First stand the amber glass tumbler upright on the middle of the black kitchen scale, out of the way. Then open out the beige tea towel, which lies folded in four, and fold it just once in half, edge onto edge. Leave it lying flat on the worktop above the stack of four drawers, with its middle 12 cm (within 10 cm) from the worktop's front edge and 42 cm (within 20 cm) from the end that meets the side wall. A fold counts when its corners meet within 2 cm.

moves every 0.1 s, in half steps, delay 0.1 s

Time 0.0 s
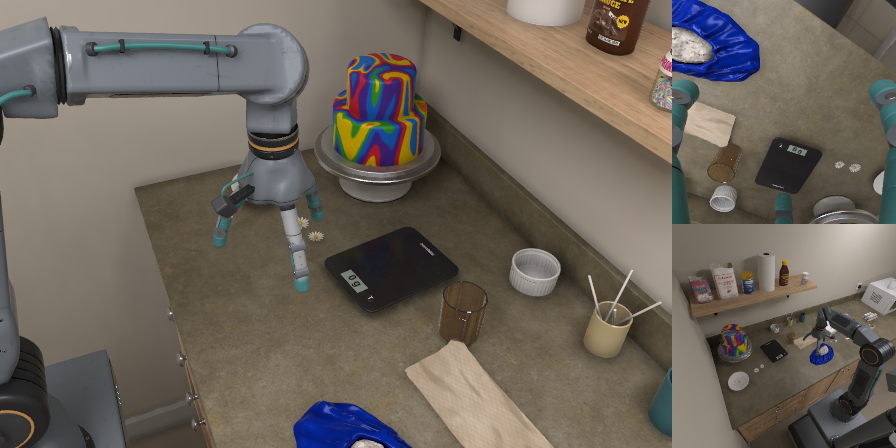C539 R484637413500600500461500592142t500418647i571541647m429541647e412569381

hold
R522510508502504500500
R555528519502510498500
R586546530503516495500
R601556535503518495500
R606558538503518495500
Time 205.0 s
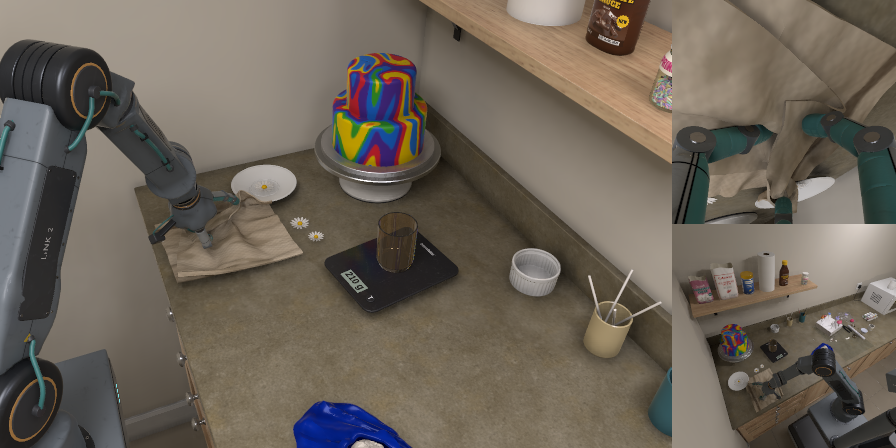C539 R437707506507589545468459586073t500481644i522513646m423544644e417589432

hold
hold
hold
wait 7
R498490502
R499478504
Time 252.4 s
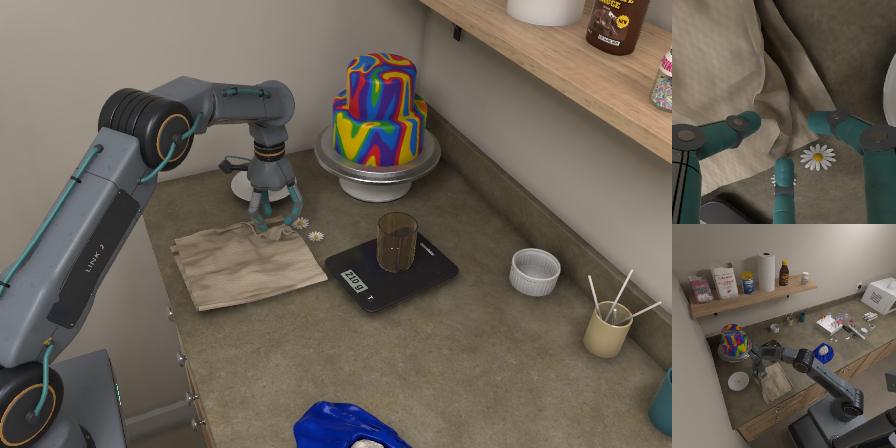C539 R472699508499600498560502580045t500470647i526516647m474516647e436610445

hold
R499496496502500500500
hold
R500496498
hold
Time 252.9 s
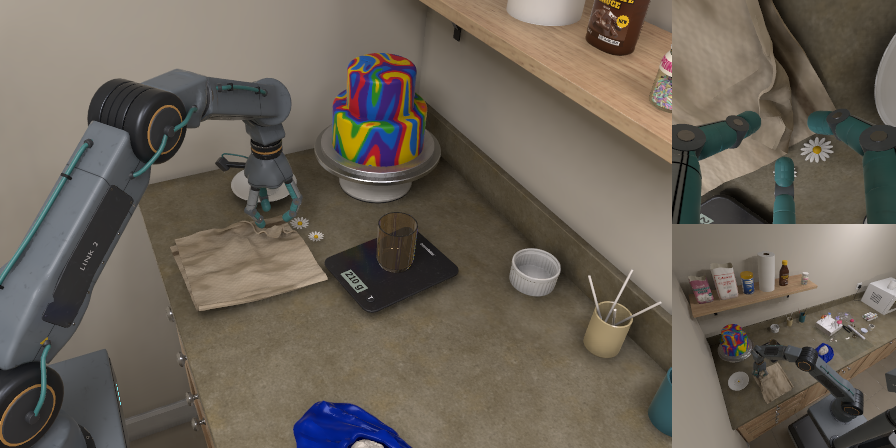C539 R471698508500600500561500580045t500470647i526516647m474516647e435608443

hold
hold
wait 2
R485498478t500491500i508504500m492504500
R471498459t500479500i518510500m482510500
R460496445t500469500i527516500m472515500
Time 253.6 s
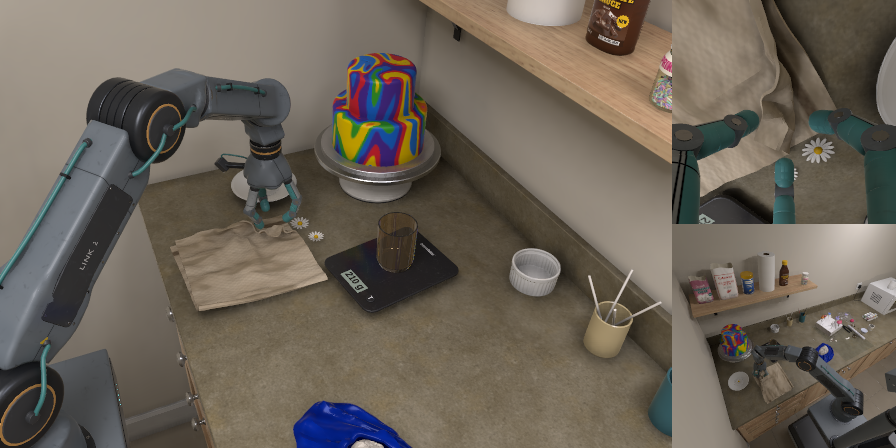C539 R471698507500600500560500580053t500465647i530517647m470517647e435607443

R455496442t500463500i532519500m467519500
R455500440t500470500i525515500m475515500
R455502442t500479499i519511499m481511499
R460510445t500491499
R465516450t500496499
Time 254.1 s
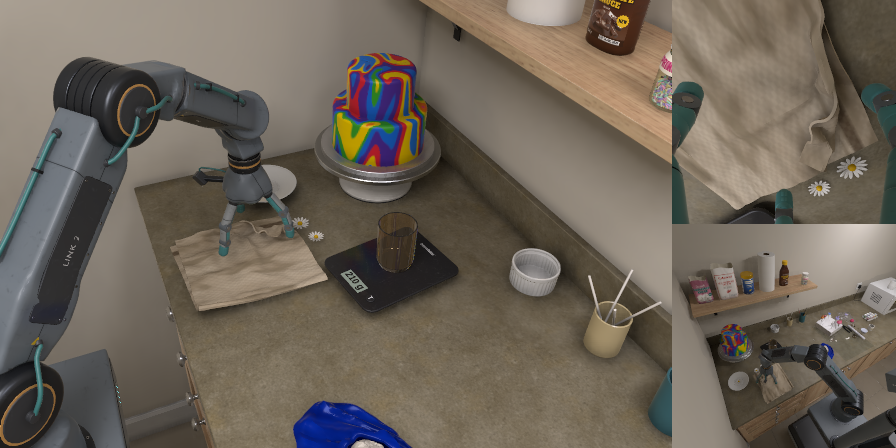C539 R461699494500600500560500580142t500418647i569541647m430540647e429595434

R468526455
R474530462t500500499
R480530471t500501500
R485528478
R493524487
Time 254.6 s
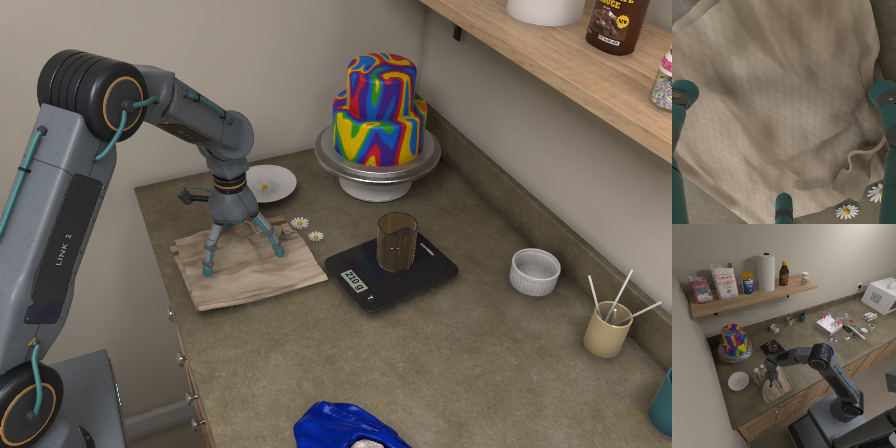C539 R455705487500600500560500580142t500418646i571541647m429541647e427593433

R496522493
R499516496
Rt500499500
hold
hold
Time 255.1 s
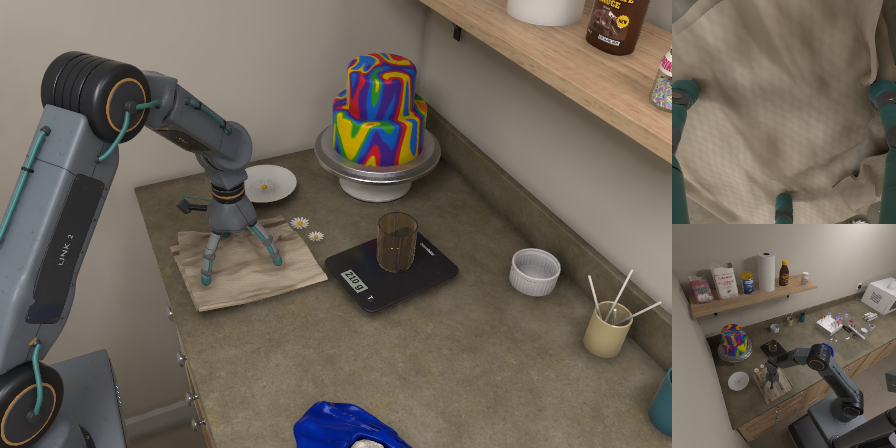C539 R455708487500600500561500580142t500418646i571541647m429541647e427594434

hold
R499498494500498500500
R498498490500494500500i501500500
R497498486500492500500
R497498486500492500500i500499500
R497498486500492500500
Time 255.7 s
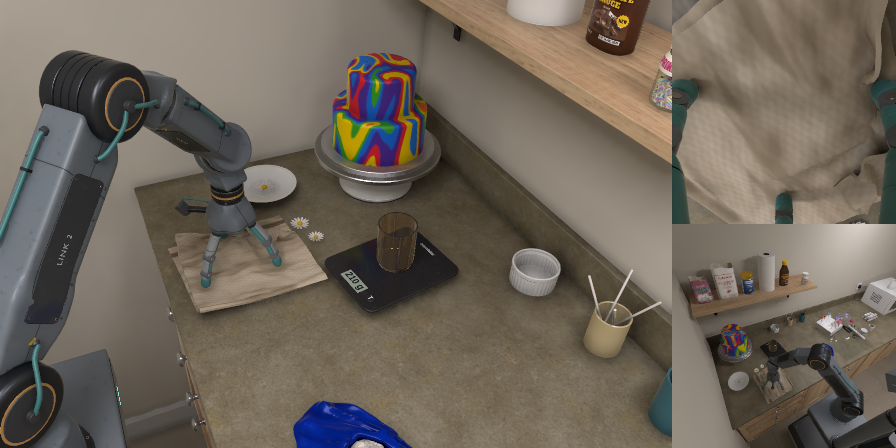C539 R455708485500600500558500582142t500417646i572542647m429541647e427593433

R498498488
R498494490500496500500
R499488494
R499470496
R500458498
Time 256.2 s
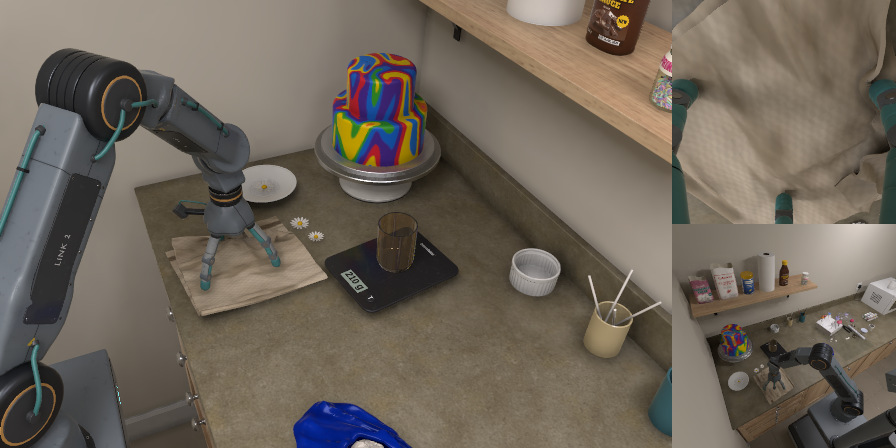C539 R454707484500600500555500583142t500417646i571541647m429541647e427592432

R500462498
hold
R502490498
hold
hold
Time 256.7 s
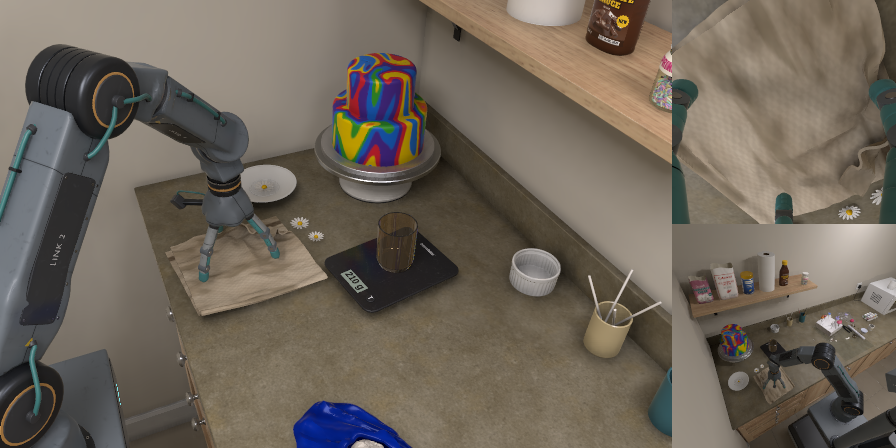C539 R454702484500600500555500583142t500417646i571541647m429541647e426590429

hold
hold
hold
R500498498
hold
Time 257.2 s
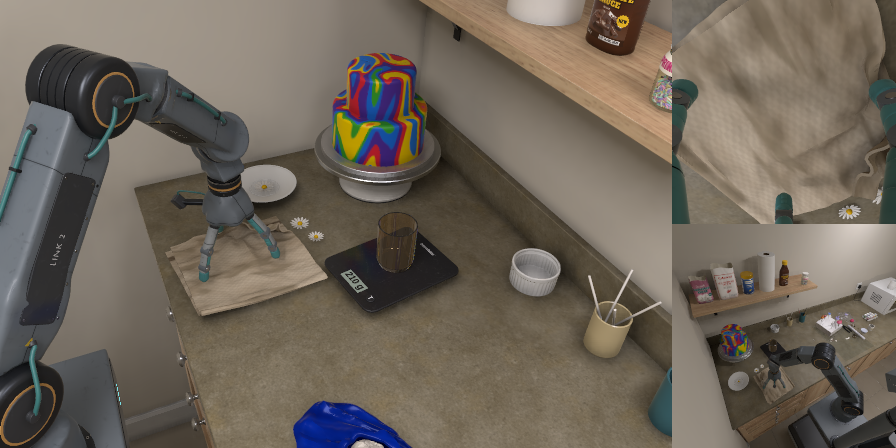C539 R454702484500600500555500583142t500417646i571541647m429541647e426590429

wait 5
R518492500t500510500i492496500m508495500
R535486503t500513500i489494500m510494500
R550482506t500511500i490495500m509495500
R553482510t500508499i491495499m508495499
R552488516t500506500i490495500m509495500
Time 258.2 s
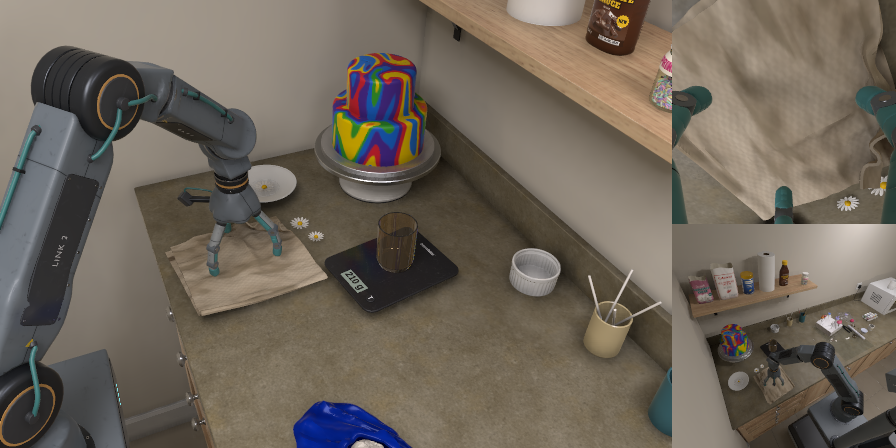C539 R459700485500600500555500583125t500429647i561535647m439535647e428590429

R550496523t500505500i490494500m509495500
R547506529t500506500i490494500m509495500
R542512534t500507500i490494500m509495500
R536518536t500508500i490494500m509495500
R530522535t500508500i490494500m510495500
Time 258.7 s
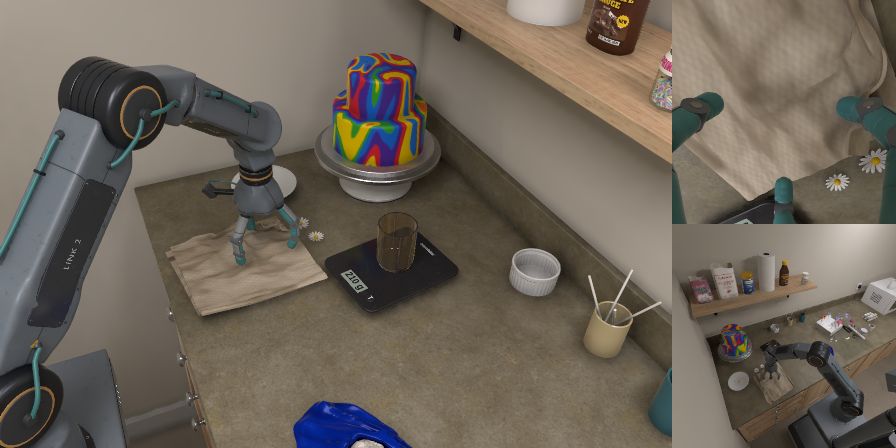C539 R469700491500600500555500583095t500440647i545526647m453527647e434598434

R519528531t500508500i490494500m510494500
R510532529t500508500i490494500m510494500
R501526533t500508500i489494500m510494500
R498518541t500511500i489494500m511494500
R496508550t500512500i489494500m511494500
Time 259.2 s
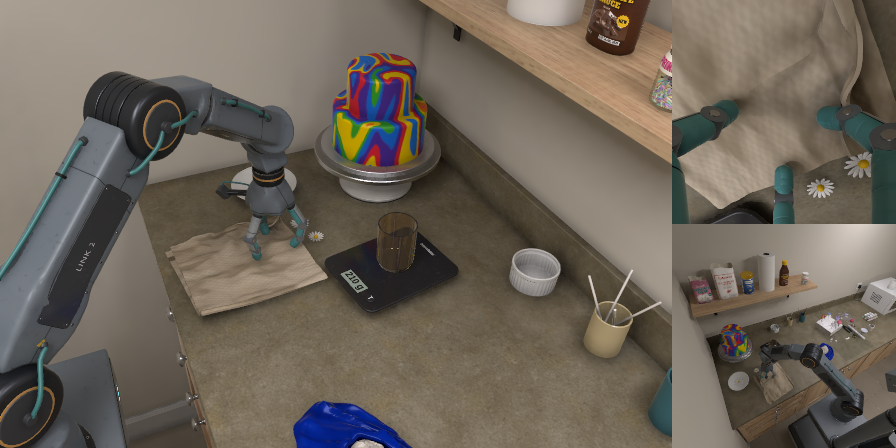C539 R473706497500600500555500583068t500451647i532519647m465520647e437604439

R497502554t500512500i494496500m512493500
R495500554t500512500i495497500m506497500
R495498556t500512500i497498500m505497499
R495498556t500506500
R495498556t500509497i486492494m516491494
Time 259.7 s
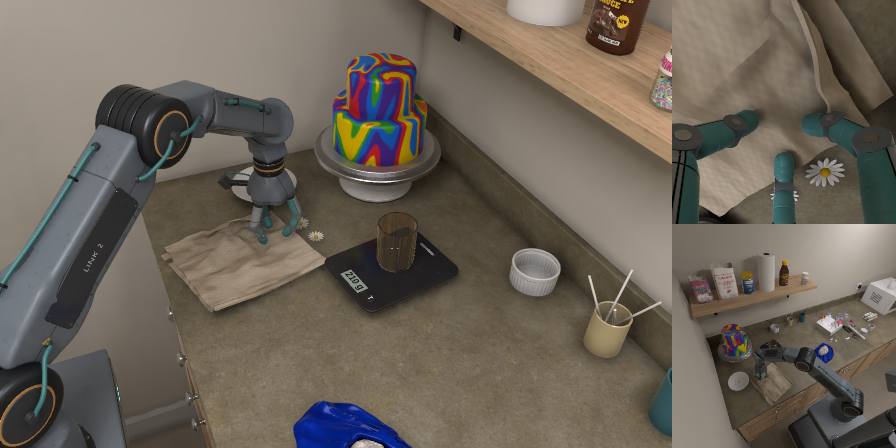C539 R472707509500600500555500583036t500472647i521512647m478513647e437613447

R497498556t500517493i475485486m527485486
R497496554t500518491i474485484m527484484
R495482548t500511496i486492493m514492492
R491464537t500490506i514511507m485511507
R479444517
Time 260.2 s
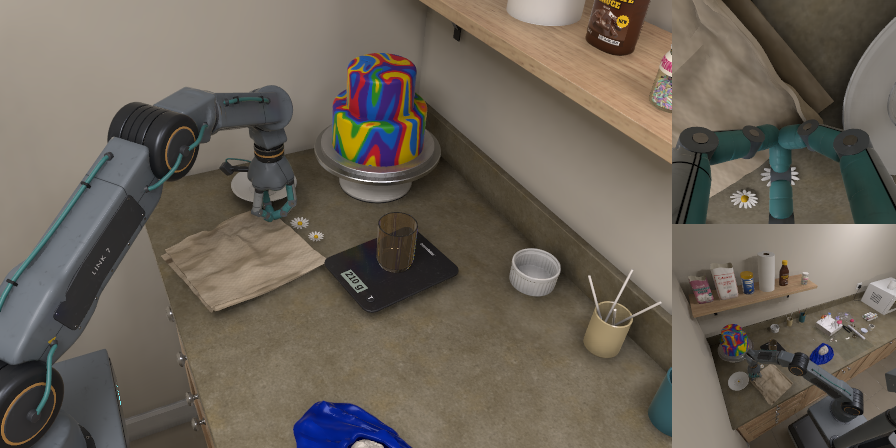C539 R471706521500600500555500583000t500487641i506500640m495500640e436623453

R462432495t500491505
R442428475
R425430462
R413436454
R415440454
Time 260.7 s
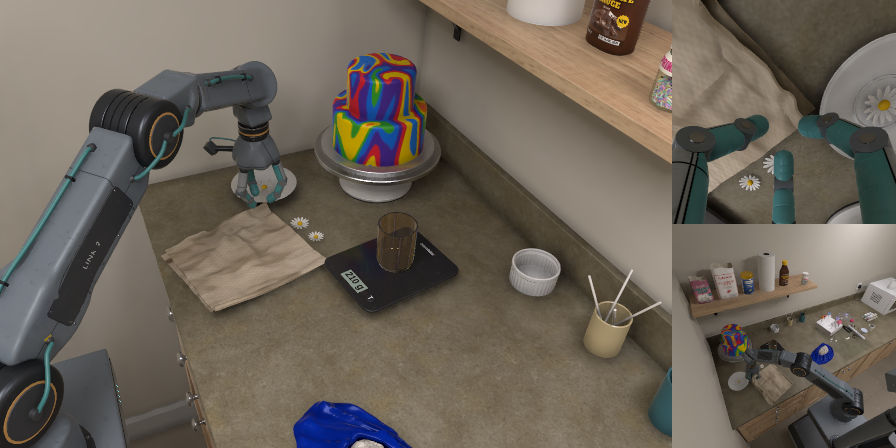C539 R461693519500600500555500583029t500477647i520511646m481511646e429609448

R438458466
R467476480
hold
hold
hold
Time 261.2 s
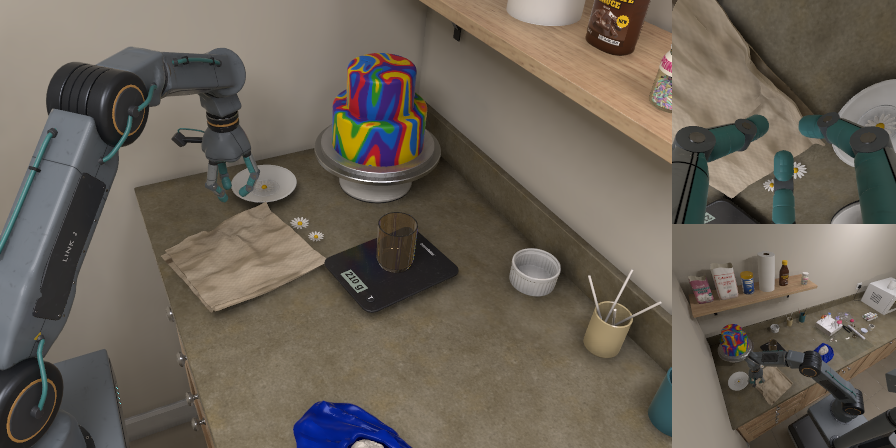C539 R451687514500600500555500583030t500477647i520511646m480511646e424601443

R503504493500516500500t500494500i505503501m494503501
R506512489500532500500t500482500i516509501m484509501
R509516486500544500500t500472499i525515500m475515500
R511518485500548500500t500465500i531518500m469519500
R511518485500550500500t500462499i534520499m466520499
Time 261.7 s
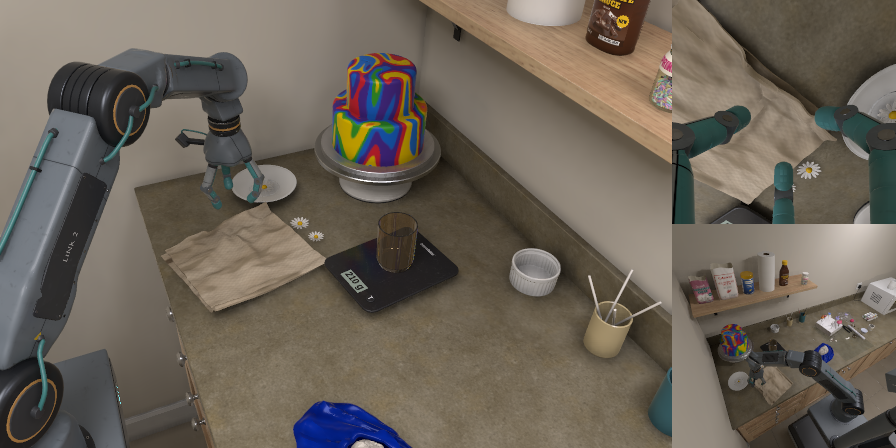C539 R453689512500600500571500570082t500449647i542524647m458524648e424601443

R509520486500550500500t500469500i528516500m472516500
R509520484500550500500t500483500i518511499m482510499
R509520484500550500500t500494500
R511518483500550500500t500496499
R511520483500548500500t500497499
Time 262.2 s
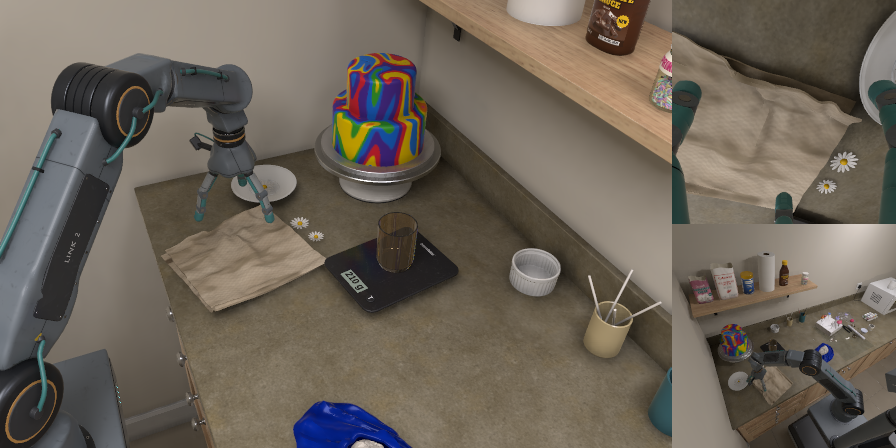C539 R454693510500600500590500544142t500420647i571541647m429541647e425601442

R509520486500548500500t500499500
R507524486500544500500t500501500
R506534491500532500500
R505544493
R503546495
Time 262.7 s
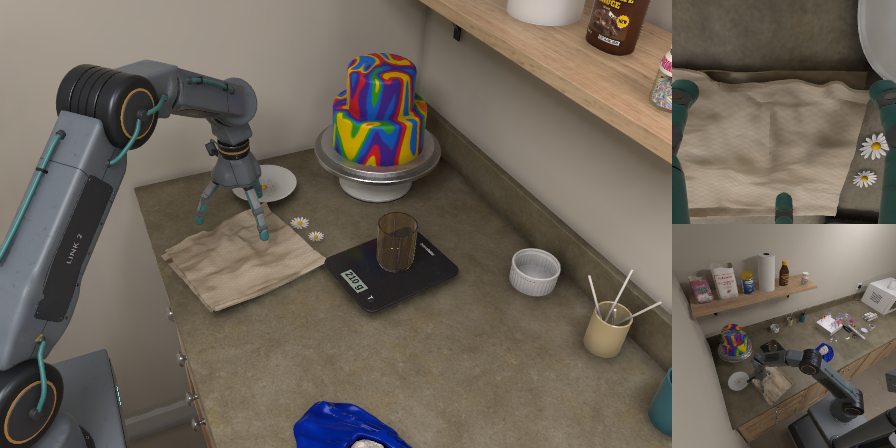C539 R456699507500600500599500515142t500418647i571541647m429541647e427602442

R501542496
R501536496502500500500
R501530496
R501522496
R501512494
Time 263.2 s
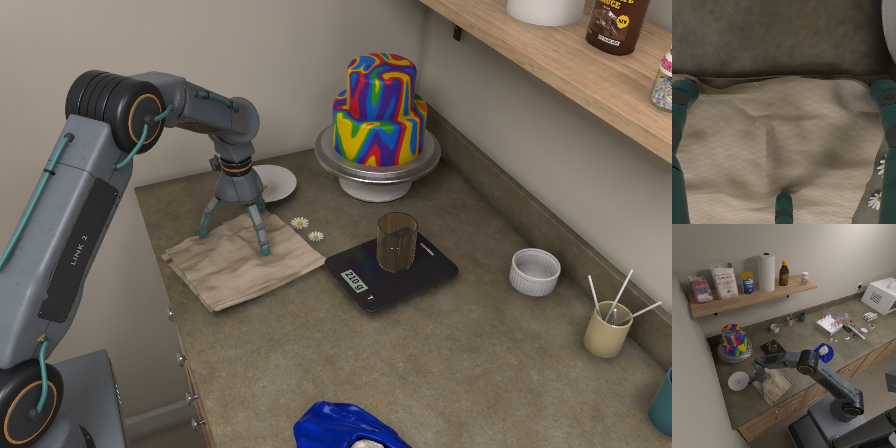C539 R457708507500600500599500514142t500418647i571541647m429541647e429605445

R502504489500506500500
R502502481500510500500
R505502474500516500500i499499500
R506502470500518500500
R512502469500518500500
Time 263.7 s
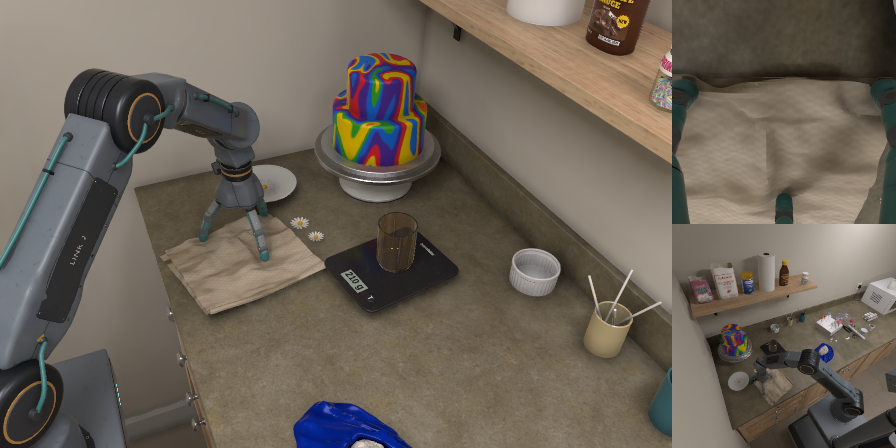C539 R457708504500600500600500506142t500418646i572541646m429541647e429603443

R516502468500516500500
R520502467500516500500
R520502467500514500500
R517502474500512500500
R512498479t500502501i498500501
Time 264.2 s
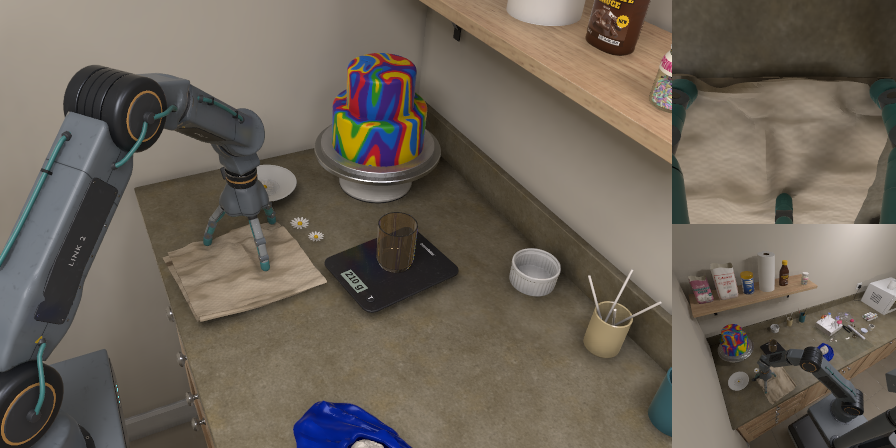C539 R460708498500600500600500496142t500417646i572541646m429541647e430601440

R508490488
R503478493500502500500
R494458501
R487440509t500499500i501500500
R478426515
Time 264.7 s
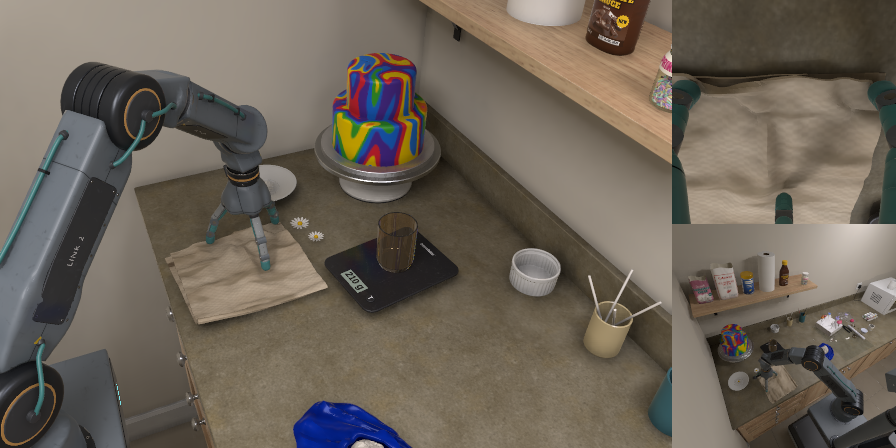C539 R461703497500600500600500494142t500419647i570541647m429541647e429599438

R475422519
R480442514
hold
hold
hold
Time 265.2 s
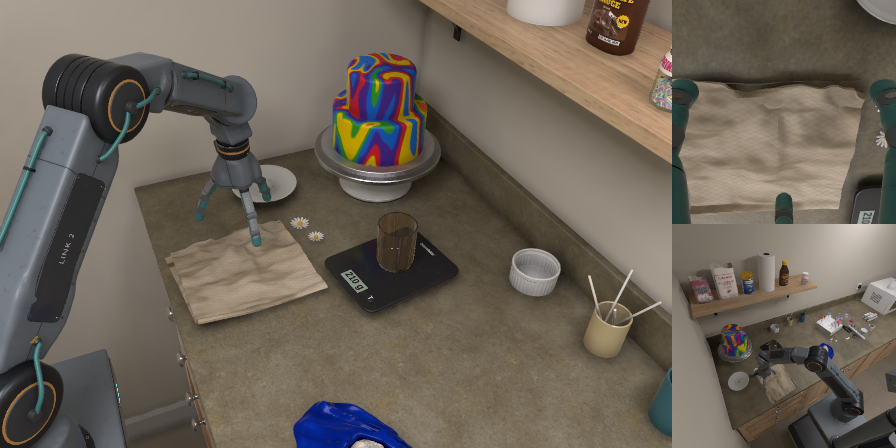C539 R457693500500600500600500494142t500418647i571541647m429541647e426596436

R500496498
hold
R507502496500494500500t500512500i489494500m510494500
R520508496500480500500
R534514495500468500500t500510499i491495499m509495499
R540518496502460500500t500507499i492495499m508495499
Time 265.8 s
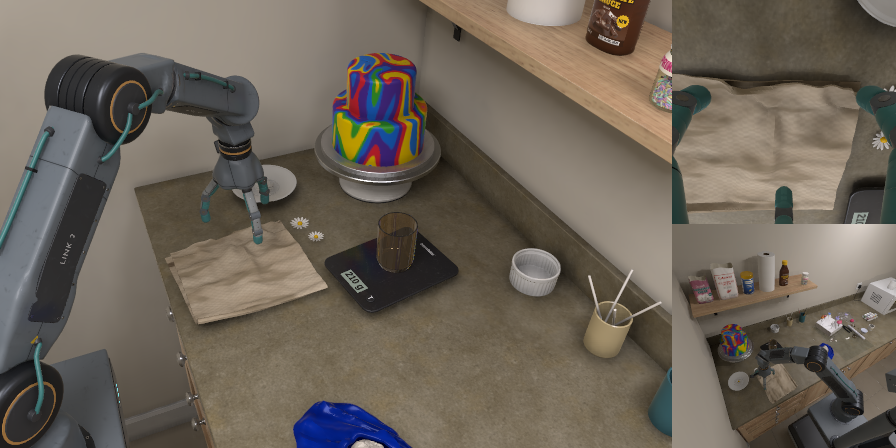C539 R460694500500600500600500502124t500429647i560535647m439535647e428597437

R542520496502458500500t500506500i491495500m509495500
R544520495502456500500t500506500i490494500m510494500
R542518496502456500500t500506500i490494500m510494500
R544518495502456500500t500507500i490494500m510494500
R538522494502462500500t500507500i490494500m510494500
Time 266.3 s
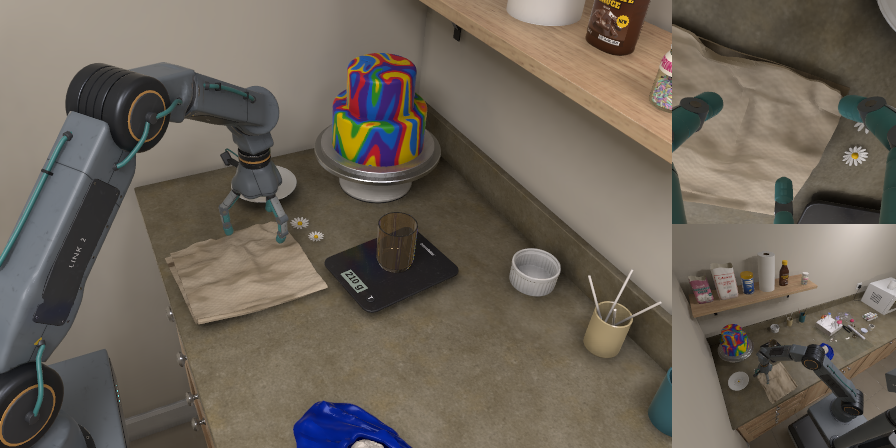C539 R468698500500600501594500533096t500439647i547527647m453527647e433600438

R532528498500472500500t500508500i496498500m504498500
R522532498500484500500t500508500i496498500m504498500
R514534499500492500500t500509500i497498500m503498500
R508532498t500508500
R504530499t500505499i490494498m511494498
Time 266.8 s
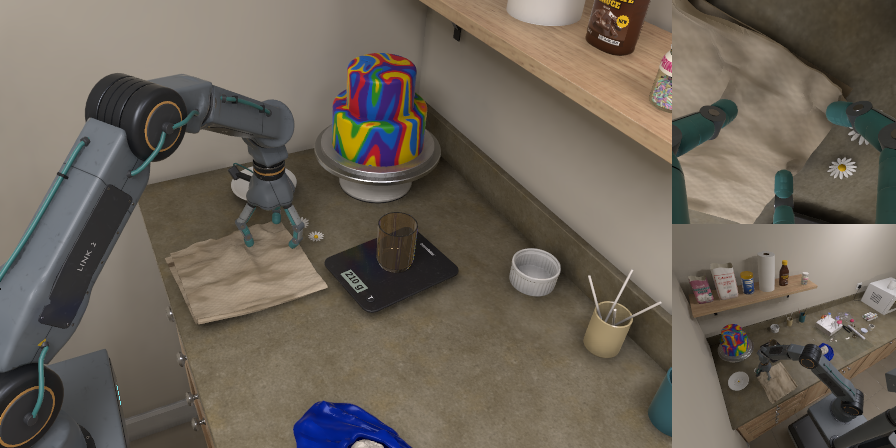C539 R473705500500600501589500545077t500452647i540523647m460523647e437605440

R502524498t500503500i499500500m501500500
R500514498m499501500
hold
Rm496502501
Ri503501500m496502501
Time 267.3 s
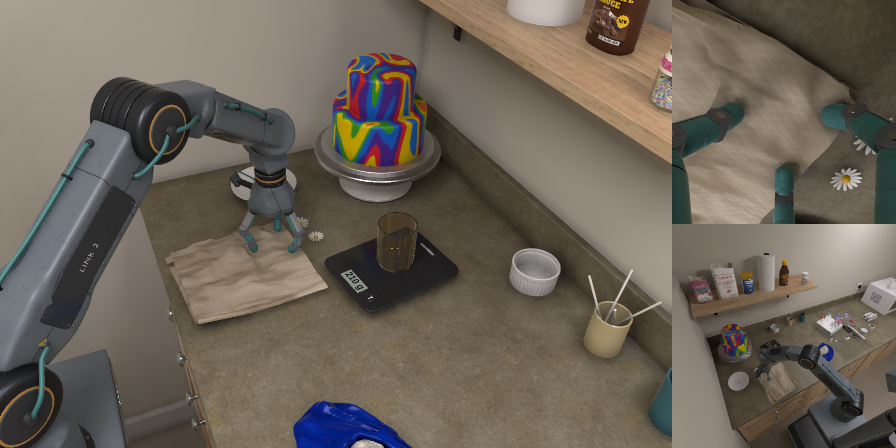C539 R473708500500600501589499545071t500455647i538522646m464521646e437606441

Rm495503501
Ri511506500
Ri516509500
hold
Ri512507500
Ri509505500
Ri508504500
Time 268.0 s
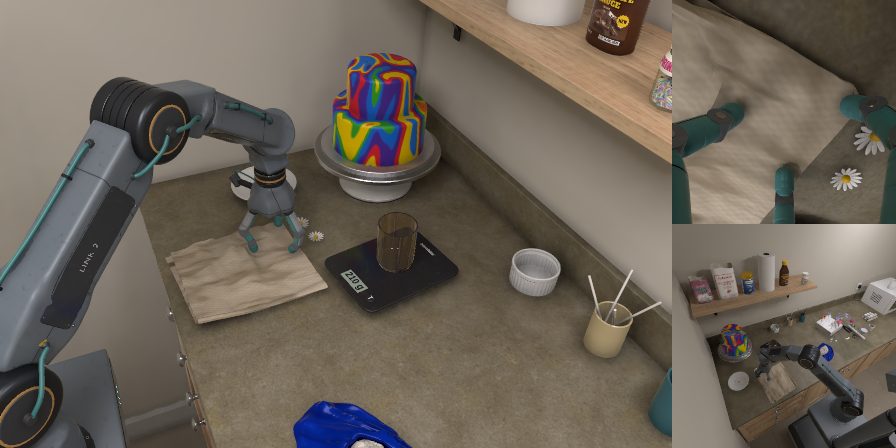C539 R473708500500600501589499545084t500455647i553531647m463522646e437606441

Ri507504500
Ri506503500
hold
hold
hold
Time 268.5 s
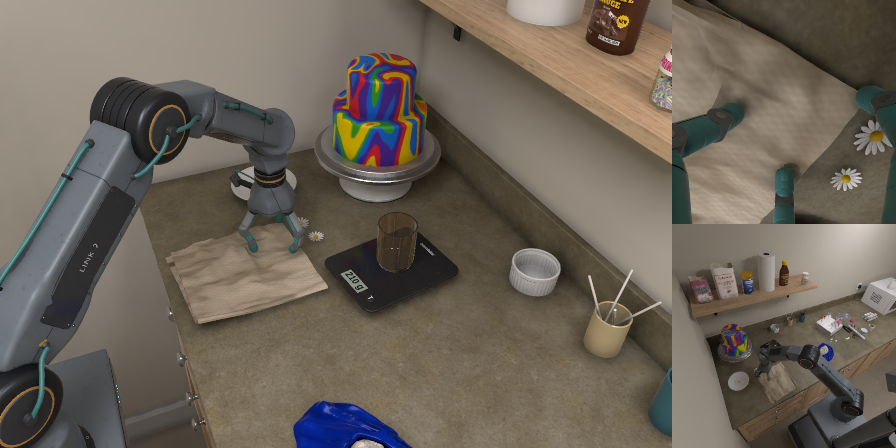C539 R473708500500600501589499545091t500455647i563536647m462522646e437606441

R500484498
R498464498
R487446505500508500500
R472440512500518500500
R452442524500530500500m499500500
R437446531500540500500
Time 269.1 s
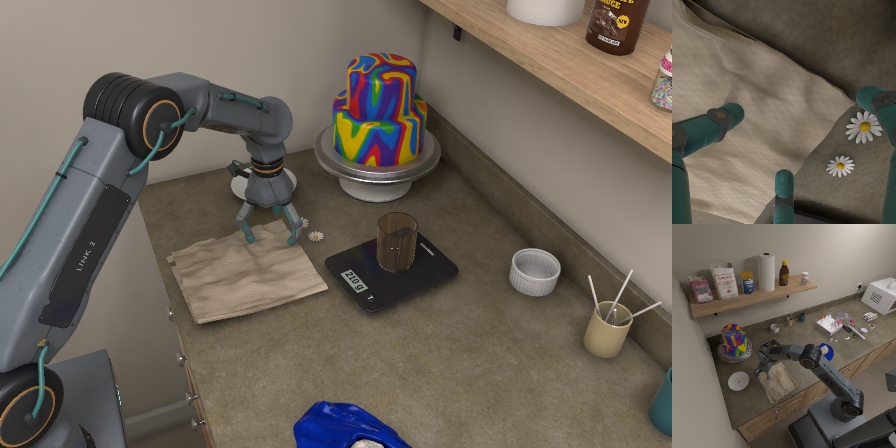C539 R471700501500600501592499540093t500455647i563536647m459524647e434602439

R428448537500546500500
R424448538498550500500
R422448540498550500500
R426450538498548502500
R448464525500534502500
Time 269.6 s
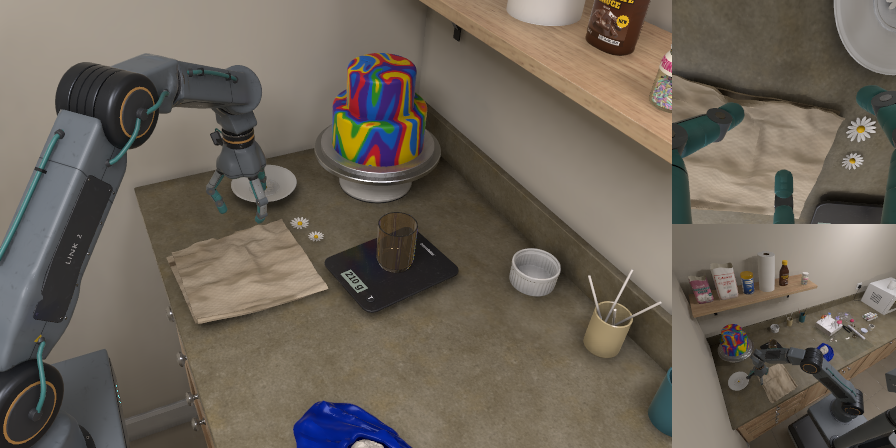C539 R456690509500600500600500507094t500455647i563536647m459524647e425600442

R472480512
hold
hold
R500498498500500500500
R500498498
R499508486500496500500i490495500m502499500
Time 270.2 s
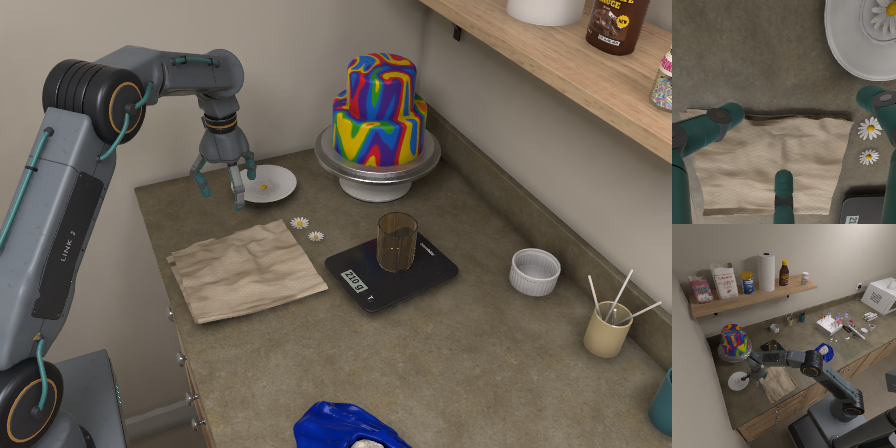C539 R451687512500600500600500496094t500455647i563536647m459524647e423600442

R498524468500490500500
R496538448500484502500i490495500
R495546438500480502500i491495500
R495548434500478502500i490494500
R493552434500478500500i491494500
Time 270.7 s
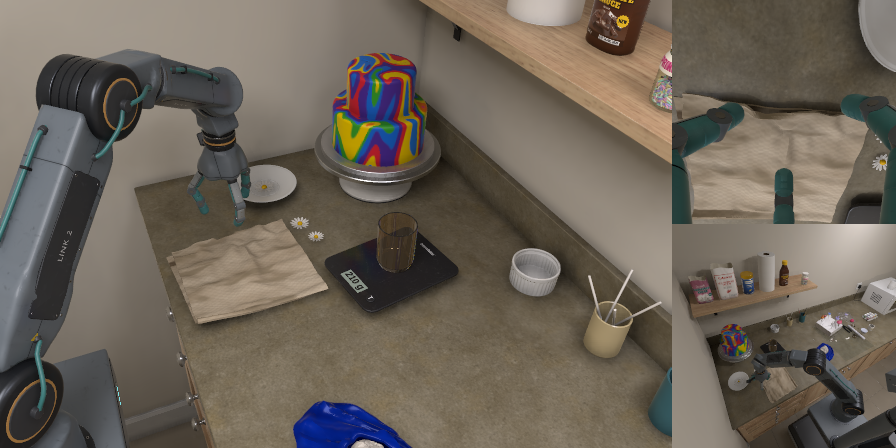C539 R450694503499600500600501507082t500455647i548528647m461523647e423596438

R494550442500482500500i491494500
R495550454500488500500t500505499i497498500m506497499
R498544470t500501500i497498500m501500500
R498538482t500499500i498499500
R498532490
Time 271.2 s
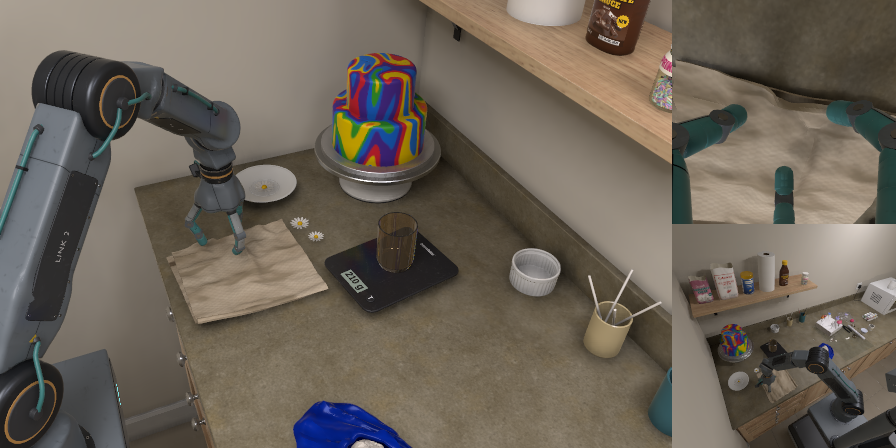C539 R449704495499600500599501515073t500456647i541523647m463522647e424595436

R499528494m498501500
R499522496
hold
Ri499500500
hold
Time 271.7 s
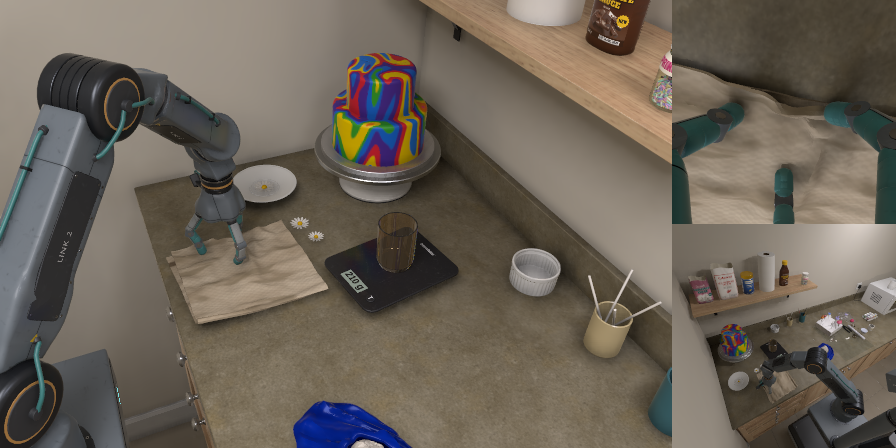C539 R449708494499600500599501515074t500455647i540523647m461522646e424596438

hold
Rt500482500
Rt500490501
R500504498498500502500t500492501
Rt500496501
Rt500495501
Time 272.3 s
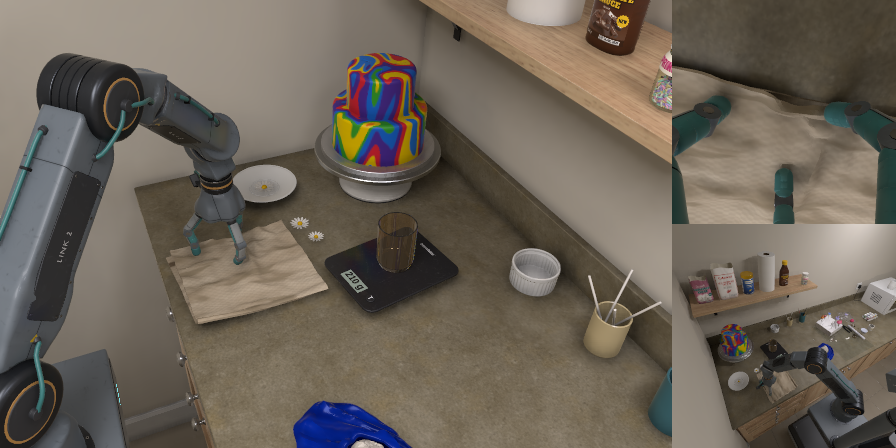C539 R449708494499600500599500515082t500444648i539523646m461522646e424596438

Rt500495501
Rt500495501
Rt500494500
Rt500493500
Rt500493500
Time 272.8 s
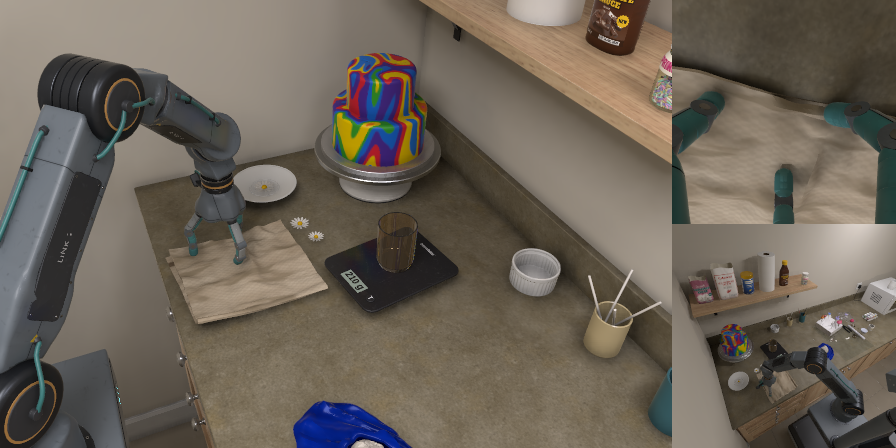C539 R449708494499600500599501515086t500437649i539523646m461522646e424596438

Rt500494500
Rt500493499
Rt500493499
Rt500493499
R499496496t500494499
R499480496t500494499
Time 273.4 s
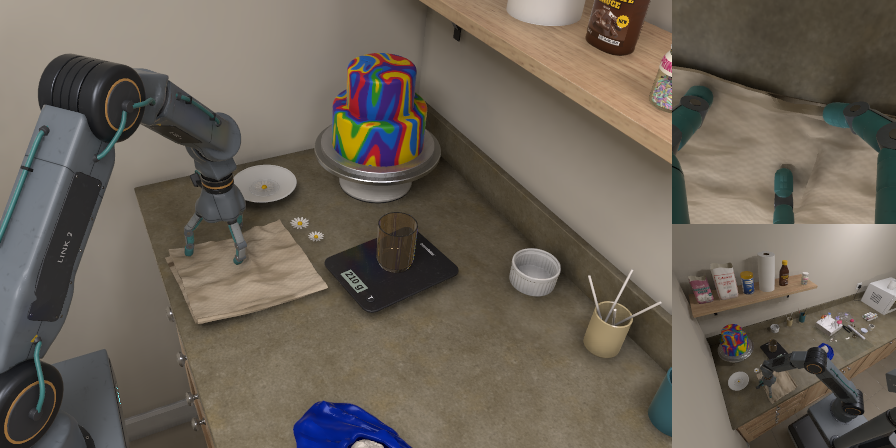C539 R449708494499600500599501515093t500426649i539522646m461522646e424596438

R500462500t500494499
R499448506500502500500t500494499
R498438521500506500500t500494499
R496432540500512500500t500494498
R493428555500518500500
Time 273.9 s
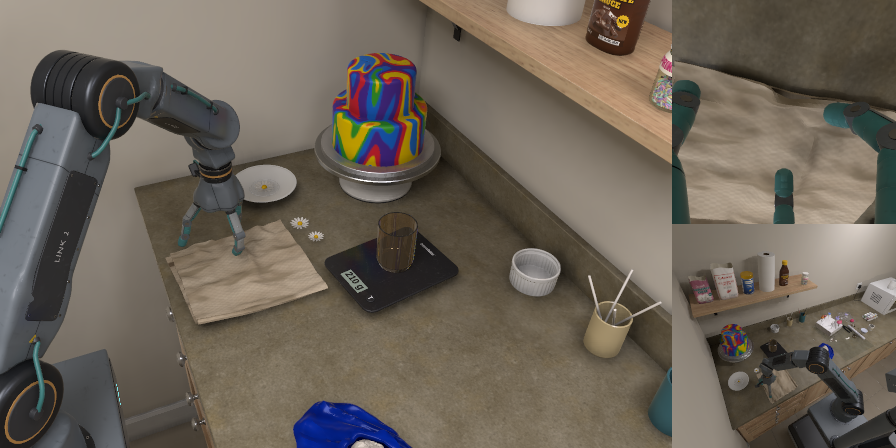C539 R448701496499600500599501514099t500418647i539523647m461523647e423594436

R490428563500520498500
R489426566500520498500
R489426568500520498500
R493438555500516500500t500501500
R495460534502510500500
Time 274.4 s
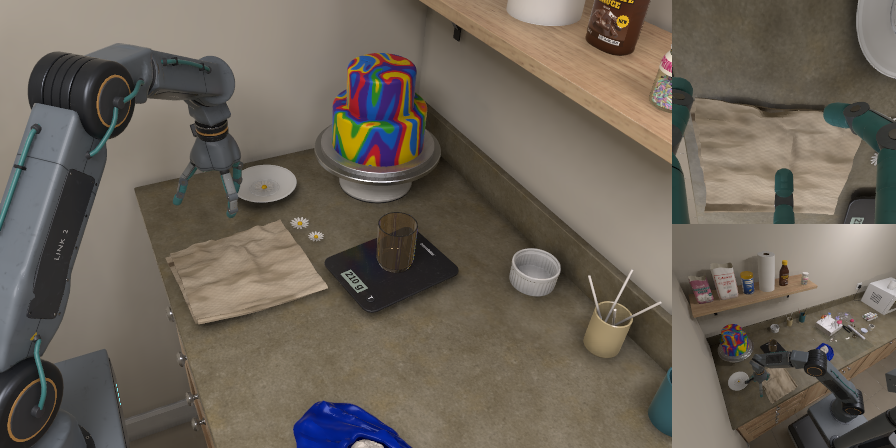C539 R447685510500600499600500499102t500414645i539523647m461523647e421597440

hold
hold
hold
hold
R492466489t500508502i518511500m482510500
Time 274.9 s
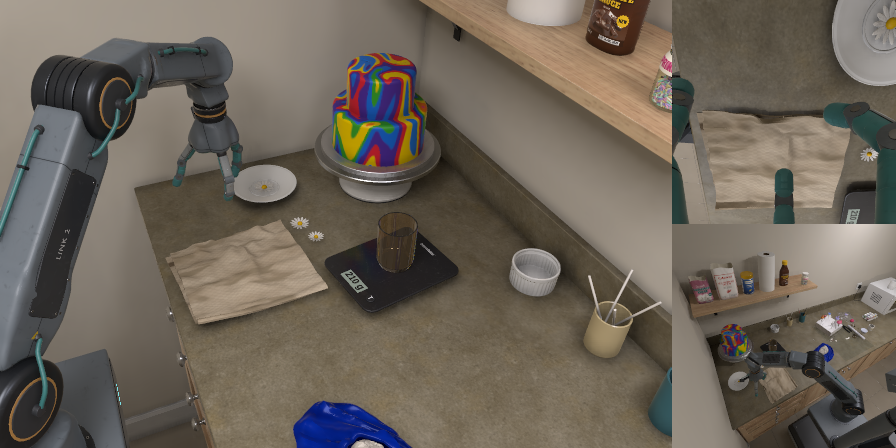C539 R446681513500600500600500496101t500415645i539523647m461523647e420598441

R481434479t500506501i529516500m472516500
R472408471t500501500i526515500m475514500
R469400468i518510499m482510499
R469398468t500497500
R471402469
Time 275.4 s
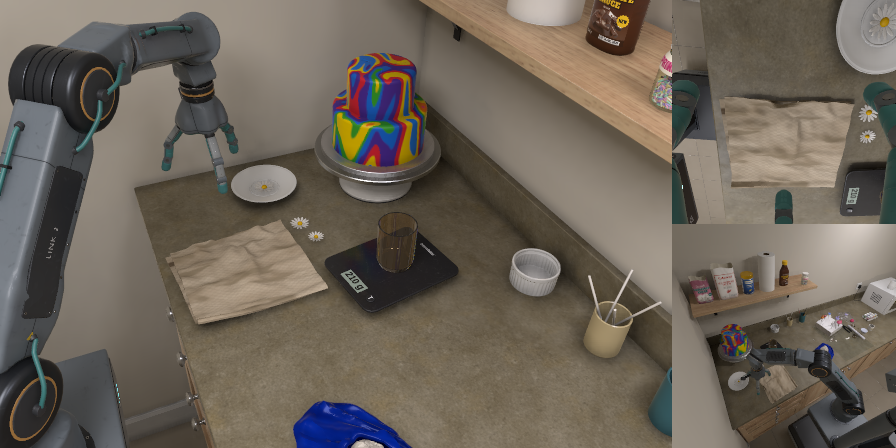C539 R441665508500600501600500497142t500418646i570541647m430540647e416590434

R479430478
R489462486t500501500
hold
hold
hold
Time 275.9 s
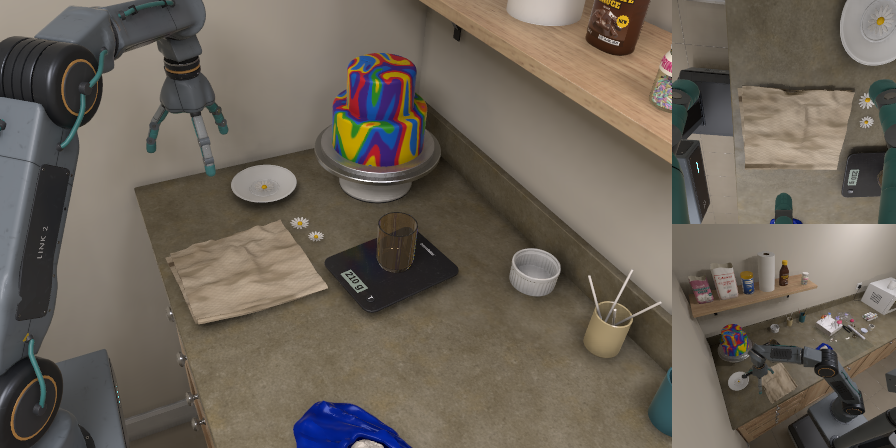C539 R438656506500600500600500497142t500418647i571541647m429541647e415587430

hold
R500498498
hold
hold
hold
